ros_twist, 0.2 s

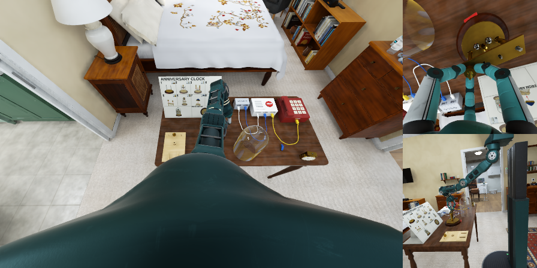R 555 -159 158, 0 0 -100, 77 63 0, 21, tips 0 -18 152, 16 9 153, -16 9 152. Base. Head -3 62. Camera 94 -3 877, 46 -2 -89, -5 -100 0

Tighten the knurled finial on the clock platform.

twist: {linear: {x: 0.004, y: 0.003, z: -0.003}, angular: {x: 0.03, y: 0.01, z: 1.75}}
gripper: {position: 0.023}
thumb: {thumb_x: 0.000, thumb_y: -0.016, thumb_z: -0.003}
index: {index_x: 0.010, index_y: 0.008, index_z: -0.006}
middle: {middle_x: -0.012, middle_y: 0.006, middle_z: -0.003}
cmd_vel: {linear: {x: 0.000, y: 0.000}, angular: {z: 0.00}}
head: {pan: 0.00, tilt: 0.00}
